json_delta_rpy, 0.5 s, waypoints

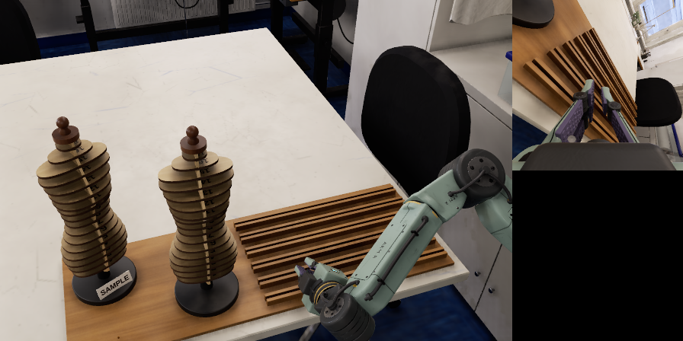R 273 565 84, 81 37 -47, 57 -28 77, 11. Base. Camera -487 493 950, 76 18 -62, 23 -97 0

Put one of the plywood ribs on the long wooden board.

{"arm": {"position": {"x": -76.7, "y": 57.8, "z": -2.5}, "rotation": {"roll": -9.1, "pitch": -24.2, "yaw": 25.6}}, "base": {"forward": 0.1, "left": 0.0, "turn_left": 0.0}}
